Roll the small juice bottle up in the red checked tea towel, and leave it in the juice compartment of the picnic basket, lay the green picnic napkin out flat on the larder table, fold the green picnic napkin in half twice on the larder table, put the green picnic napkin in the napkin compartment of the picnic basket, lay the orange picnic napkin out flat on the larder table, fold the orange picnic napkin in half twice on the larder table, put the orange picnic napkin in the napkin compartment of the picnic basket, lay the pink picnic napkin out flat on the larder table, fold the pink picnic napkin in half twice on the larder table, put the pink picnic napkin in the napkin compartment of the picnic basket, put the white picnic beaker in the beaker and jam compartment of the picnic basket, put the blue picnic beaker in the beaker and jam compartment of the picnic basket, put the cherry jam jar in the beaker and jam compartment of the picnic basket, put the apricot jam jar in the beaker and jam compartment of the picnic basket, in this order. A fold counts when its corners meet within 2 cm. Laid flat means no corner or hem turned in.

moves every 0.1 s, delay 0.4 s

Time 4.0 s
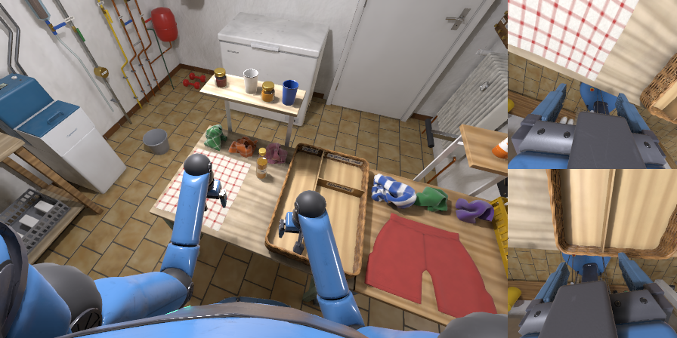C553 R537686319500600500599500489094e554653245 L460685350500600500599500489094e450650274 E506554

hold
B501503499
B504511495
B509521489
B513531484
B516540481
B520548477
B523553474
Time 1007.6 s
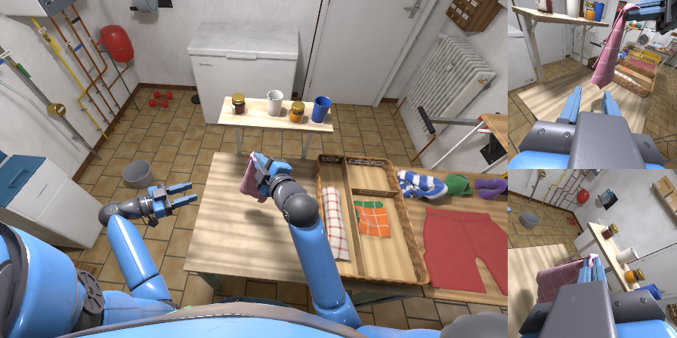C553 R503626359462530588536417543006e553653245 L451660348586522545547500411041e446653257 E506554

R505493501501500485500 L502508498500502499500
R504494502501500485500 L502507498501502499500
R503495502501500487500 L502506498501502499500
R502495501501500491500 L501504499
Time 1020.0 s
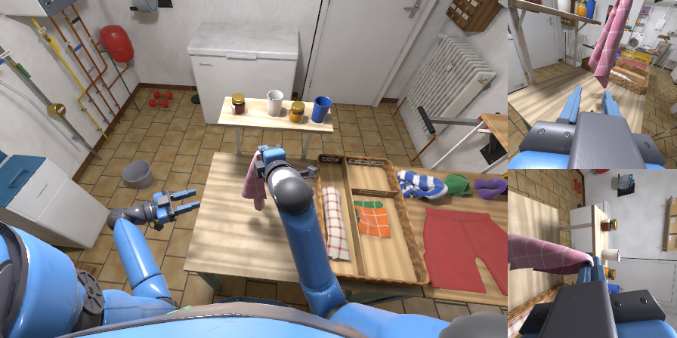C553 R507620360479542588490409541006e547651257 L452667346590517540540500409041e445653258 E506554

hold
hold
hold
hold
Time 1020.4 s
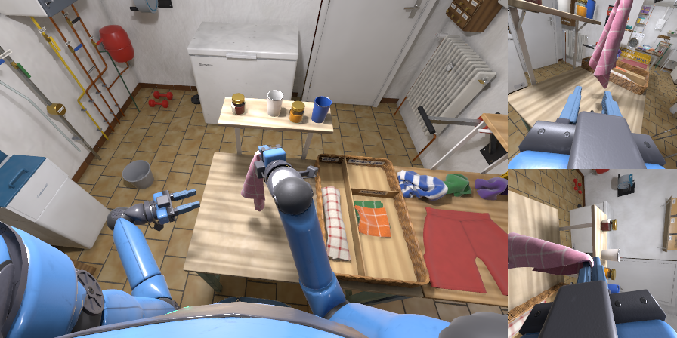C553 R507620360479542588490409541006e547651257 L452667346590517540540500409041e445653258 E506554

hold
hold
hold
hold
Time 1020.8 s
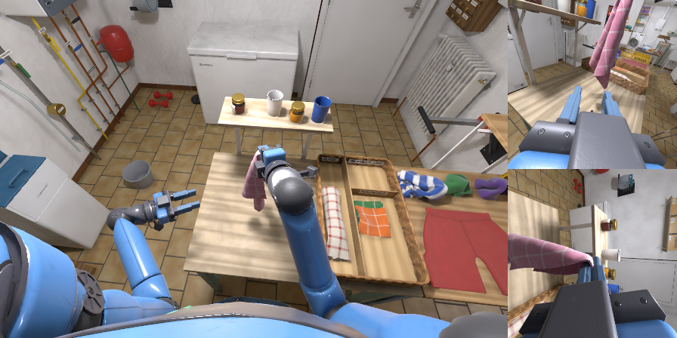C553 R507620360479542588490409541006e547651257 L452667346590517540540500409041e445653258 E506554

hold
hold
hold
hold
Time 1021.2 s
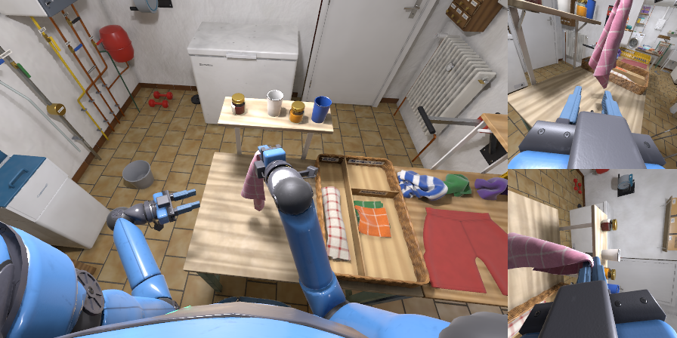C553 R507620360479542588490409541006e547651257 L452667346590517540540500409041e445653258 E506554

hold
hold
hold
L500500500500500501506
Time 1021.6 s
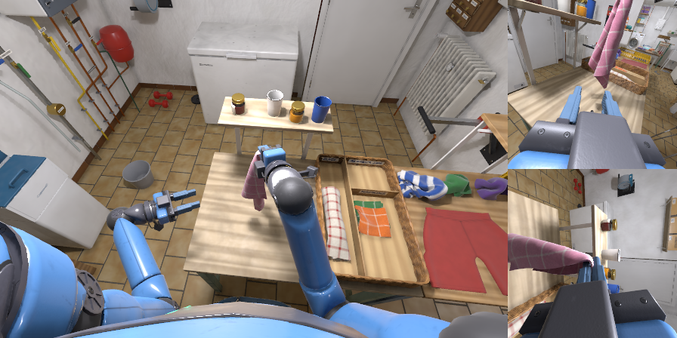C553 R507620360479542588490409541006e547651257 L452667346590517540540500409041e445653258 E506554

R499500501 L501500500
R499500503500502500500 L502501501499498502500
R499500504500504500500 L503501502498496503500
R498500506500506500500 L504501504497494504500
R498500509500508500500 L505502505496493506500
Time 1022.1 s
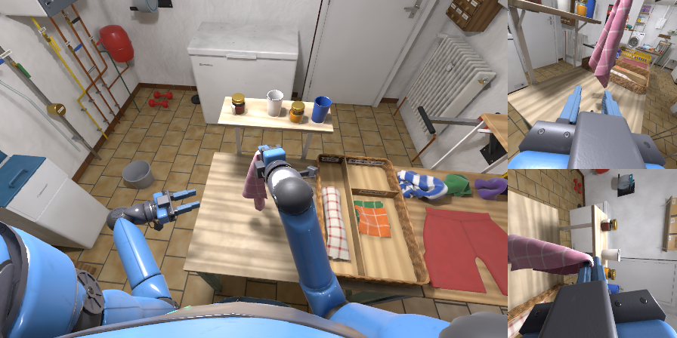C553 R507620360479542588490409541006e547651257 L452667347590518540540500409041e445653258 E506554

R498500511500510500500 L505502505495492507500
R498499511500510500500 L505502505495491507500
R497499511500509500500 L505503505495491507500
R497501511500509500500 L505502506496492507500
